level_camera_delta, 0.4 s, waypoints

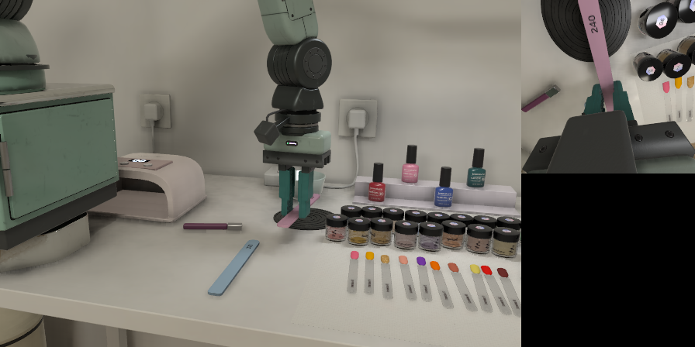R 56 232 710, 0 100 0, 92 0 -39, 18. Camera 282, 0 24 97, 100 0 0

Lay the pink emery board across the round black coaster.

R513518566501509501483
